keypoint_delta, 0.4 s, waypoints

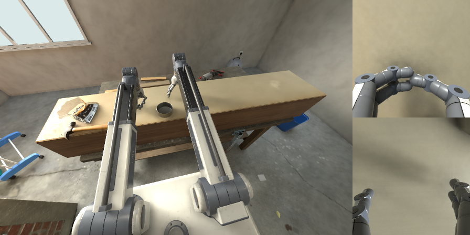R 15 563 666, 0 100 0, -98 0 -21, 126, tips 0 -75 146, 12 74 147, -12 74 147. L -237 582 550, 0 100 0, 53 0 85, 0, tips 0 7 129, 12 -5 130, -12 -5 130. Camera 844, 0 79 62, 100 0 0

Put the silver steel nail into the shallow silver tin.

R500500500 L499474501t500499499i500501499m500501499
